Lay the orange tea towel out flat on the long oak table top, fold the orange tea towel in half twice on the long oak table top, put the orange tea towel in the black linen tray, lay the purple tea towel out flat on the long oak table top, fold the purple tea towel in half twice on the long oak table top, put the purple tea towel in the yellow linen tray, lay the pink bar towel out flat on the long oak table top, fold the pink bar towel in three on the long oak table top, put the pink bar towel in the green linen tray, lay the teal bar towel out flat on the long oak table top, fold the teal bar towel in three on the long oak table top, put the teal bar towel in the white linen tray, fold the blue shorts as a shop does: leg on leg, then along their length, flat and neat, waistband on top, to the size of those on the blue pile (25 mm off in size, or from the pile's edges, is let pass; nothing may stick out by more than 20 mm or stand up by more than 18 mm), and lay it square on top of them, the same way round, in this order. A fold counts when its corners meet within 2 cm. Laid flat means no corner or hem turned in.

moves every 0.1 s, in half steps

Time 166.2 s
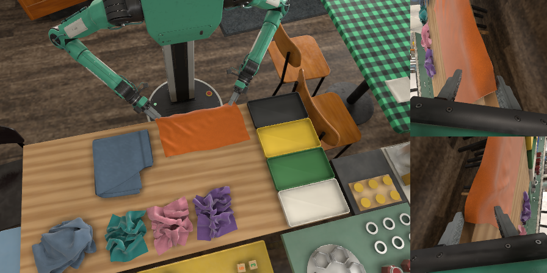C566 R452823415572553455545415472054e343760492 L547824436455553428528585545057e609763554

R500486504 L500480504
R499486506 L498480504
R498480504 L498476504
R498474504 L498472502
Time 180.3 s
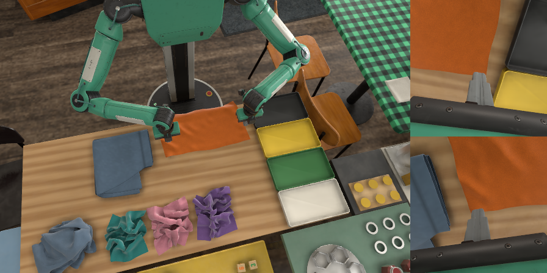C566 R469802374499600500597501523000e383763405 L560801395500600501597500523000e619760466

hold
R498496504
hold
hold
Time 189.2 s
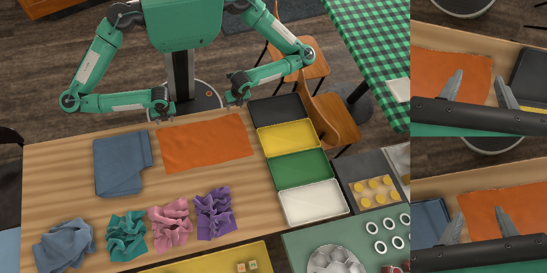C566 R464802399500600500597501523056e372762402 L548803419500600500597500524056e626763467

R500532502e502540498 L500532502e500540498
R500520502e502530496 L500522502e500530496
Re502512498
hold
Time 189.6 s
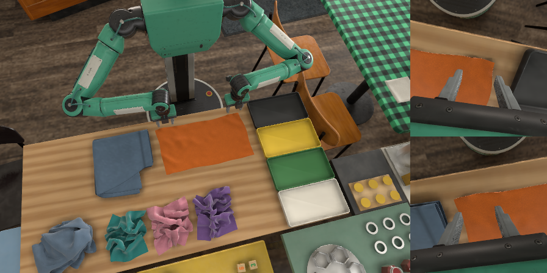C566 R464807399499600500597501523056e373768402 L548808419500600500597500524056e626769467

L500498502
hold
hold
Re499488492
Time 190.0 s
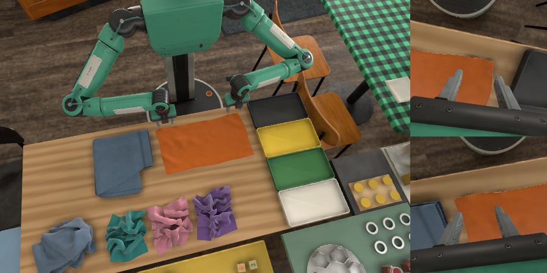C566 R464807399499600500597501523056e373768402 L548808419500600500597500524056e626769467

Re496466481
Re494450477
Re494444477
Re496444478
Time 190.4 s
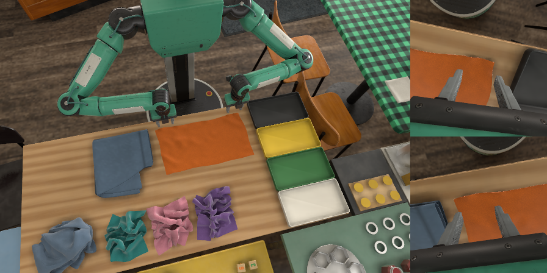C566 R464807399499600499597501523056e372759398 L548807419500600500597500524056e626769467

Re498444478
Re500444478
Re502444480
Re504446482
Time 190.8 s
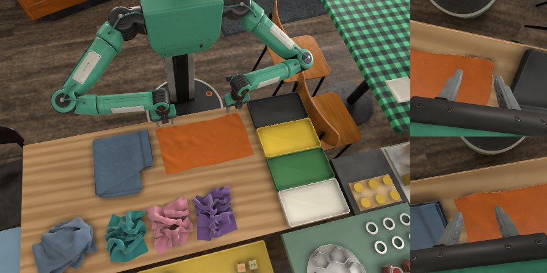C566 R464807399499600499597501523056e372747393 L548808419500600500597500524056e626769467

R498504500490500497500e499464492 L498506500490500497500
R496514498478500494500e492492501 L496516498477500494500
R494520497471500493500 L496518498469502493500
R492518495469500493500 L496518496469502493500
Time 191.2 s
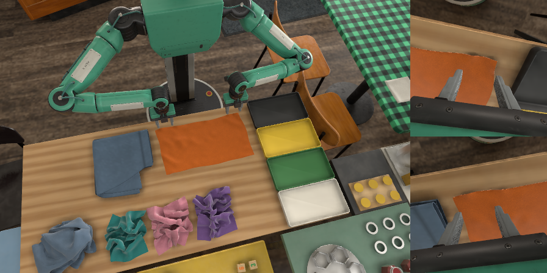C566 R463810398503599486597501523056e371744393 L548810418504599486597500524056e627771469

R492518495469498491500 L497518494469500493500
R492520495469498491500 L496518496469500493500
R494518495467500493500 L498518496467500493500
R496516496469500493500 L498516496467500493500
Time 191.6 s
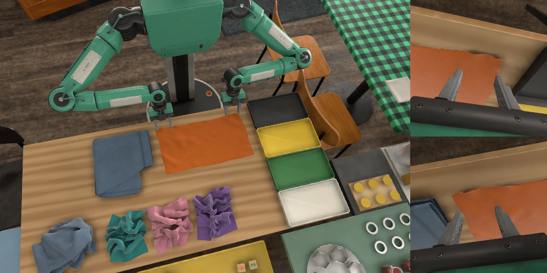C566 R462814396508593463597500524056e368748396 L547815417509593463597500523056e627774474

R498512498475500493500 L498512498475500493500
R496508498484500494500 L498506498484500496500
R498504500490500497500 L498504498490500497500
R498504502492500497500 L498504498492500499500
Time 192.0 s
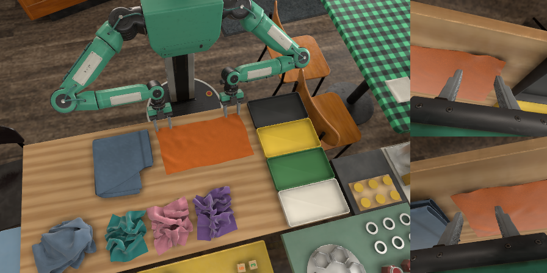C566 R461816396512587451597500524056e367752398 L547817416512586451597500523056e627776477

R500504502492500497500e506496497 L484502498492502501500e503474472
R500504502492500499500e514482485 L474500497492504501500e509430425
R500504500492500499500e518476480 L486500497490502499500e514396401
R498504500492500497500e516474479 L512506501494500497500e513378407
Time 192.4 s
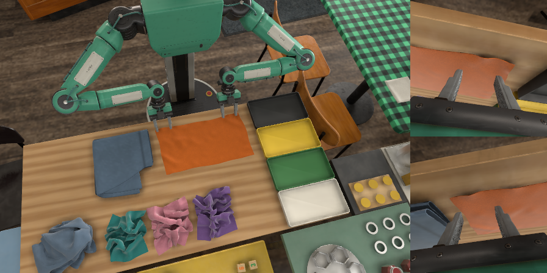C566 R461818396513583446597500523056e369750396 L544817415511583445598502522056e628764464

R498500500494500497500e512480485 L524504504496498496500e510406441
R498498502e505490494 Le502454476
hold
hold
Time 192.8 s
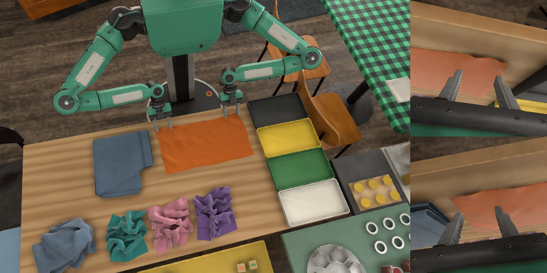C566 R461818396514582444597500523056e370747394 L547818416513581444597500523056e629752457

hold
hold
R506510505e537464470 L496512502e489474469
R505522507e574424439 L496524502502498500500e478444438
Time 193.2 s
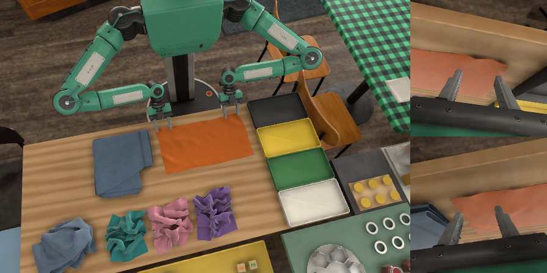C566 R461819396514582444597499523056e373745392 L546819416513582444597500523056e628750454

R508526505e610400428 L498528500e469432423
R498524500e621398438 L502526500e467438430
R494512497500502502500e582428464 L504514502e478458458
R492504499e529470489
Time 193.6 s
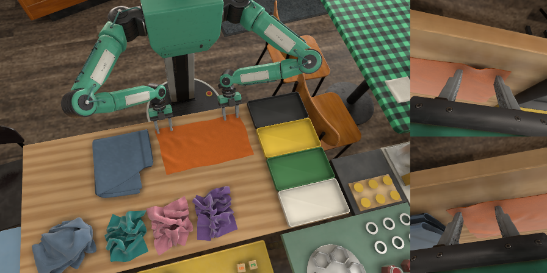C566 R462823396514581443597500523056e394726379 L546823415513582444597500523056e622738441

Re504494498
hold
R502504502502500502497 L500508502502500500497
R508504503e498512500 L492508501502500500496
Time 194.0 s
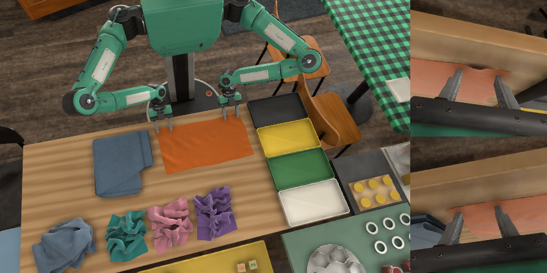C566 R461823396513582444597500523053e395725379 L546823415514582444597500523054e622737440

R516504504502500500497e498522502 L482508498
R520504506e500528502 L476508498502500502497
R522506506500500500497e504532500 L476508496
R523506508e506534501 L476508498502500500497
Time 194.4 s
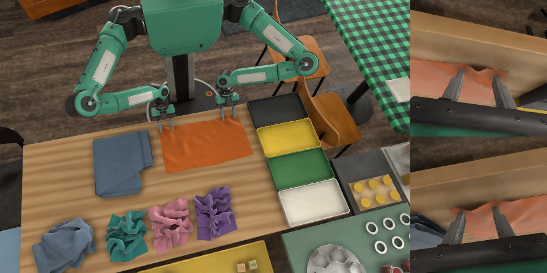C566 R465823397513582444597500523047e396730379 L543823415514582444597500524049e618739437

R521506508502498500497e506526501 L476508496
R514506505e502518502 L484508498502500502497
R506506505502500500497e500512502
Re498506500 L498508502502500502497
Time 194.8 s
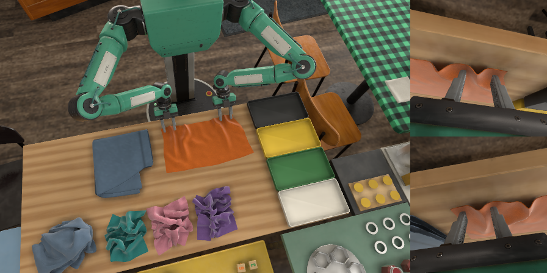C566 R468823397513582444597501523041e397733379 L540823414514582444597500524043e616740435

R500506502500500500497
L500508502502500500497
R500506502502500500497
L500508502502500502497
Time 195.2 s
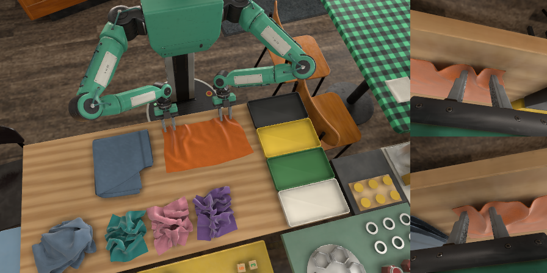C566 R468823398513581443597500523035e397733379 L540823414514582444597500524038e616740434

R500506502502500500497
L500508502502500500497
R498506502502500500497
L500508502502500500497
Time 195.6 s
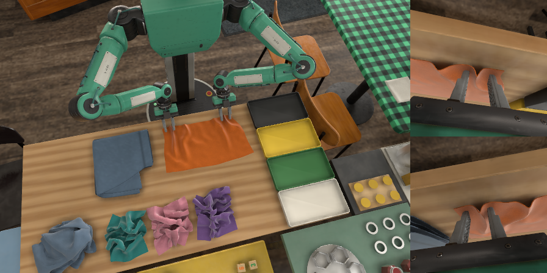C566 R468823398513581444597500523030e397733379 L540823414514582444597500524033e616740434

R500506502502500500497
L500508502502500502497
R500506502502500500497
L500508502502500500497
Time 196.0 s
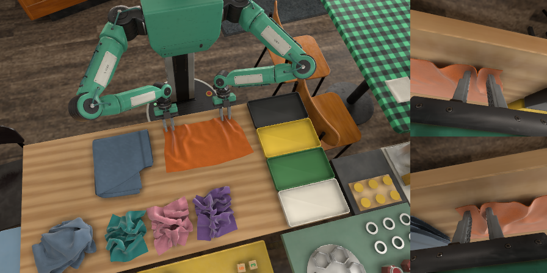C566 R468823398513582444597500523025e397733379 L540823414514582444597500524028e616740435

R500506502500500500497
L500508502502500500497
R498506502502500500497
L500508502502500502497
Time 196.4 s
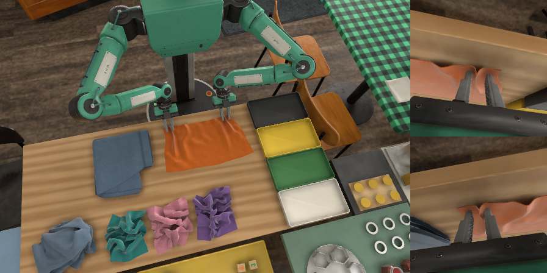C566 R468823398513581443597500523019e397733379 L540823414514582444597500524023e616740434

R500506502502500500497
L500508502502500500497
R500506500502500500497
L500508502502500500497
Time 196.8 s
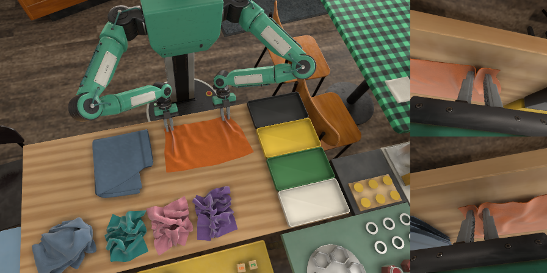C566 R468823398513581444597500523014e397733379 L540823414514582444597500524018e616740434

R498506502502500500497
L500508502502500502497
hold
hold
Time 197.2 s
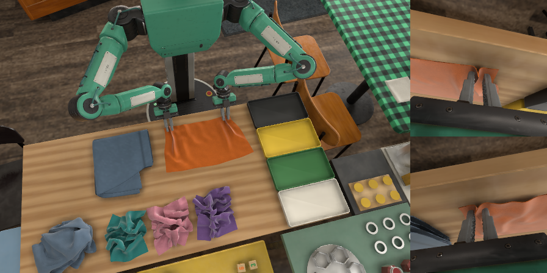C566 R468823398514582444597500523013e397733379 L540823414513582444597500524014e616740435

hold
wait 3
R500506502500500500497 L500508502502500500496
R500506502500500500497
R498506500502500500497
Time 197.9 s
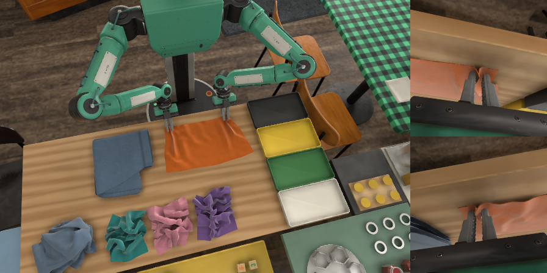C566 R468823398514581443597500523007e397733379 L540823414513582444597500524012e616740435

L498508502502500500497
R498506500502500502497
L500508502502500500497
hold
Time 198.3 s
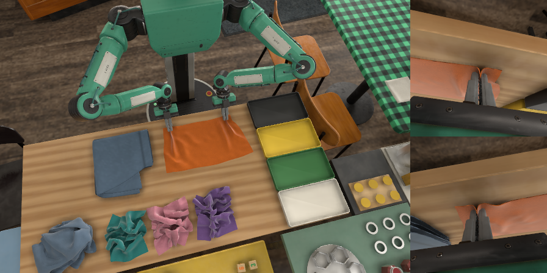C566 R468823398514582444597500524002e397733379 L539823414513582444597500523003e616740434

L502508502502500500497
hold
hold
R499484494510502503500e467494509 L502488496510500503506
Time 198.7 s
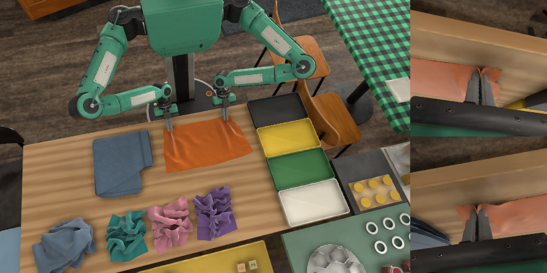C566 R468823398513582445597500524002e397733379 L539823414513582445597500523002e616740435

R501462488520502506500e451470511 L505466488520500504500
R504450484524500504500 L504448484524500504500
R505450486524500504500 L505446486525500507500
R504456482523500506500 L508456483523500506500
